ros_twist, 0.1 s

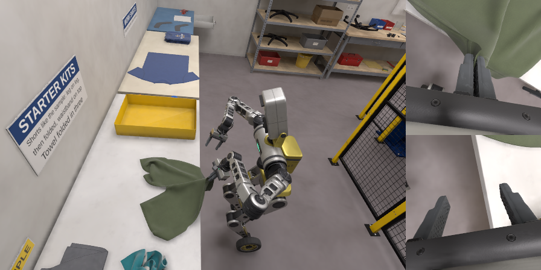R 351 -167 914, 39 22 -89, 92 -2 39, 70. L 388 139 971, 48 -1 -88, 28 -95 16, 3. Base. Camera 573 882 2010, -10 -72 -68, -99 4 11

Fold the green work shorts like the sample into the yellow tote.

right_twist: {linear: {x: 0.000, y: 0.000, z: 0.000}, angular: {x: 0.00, y: 0.00, z: 0.00}}
right_gripper: {position: 0.070}
left_twist: {linear: {x: -0.004, y: -0.145, z: -0.014}, angular: {x: 0.34, y: -0.03, z: -0.60}}
left_gripper: {position: 0.001}
cmd_vel: {linear: {x: 0.000, y: 0.000}, angular: {z: 0.00}}
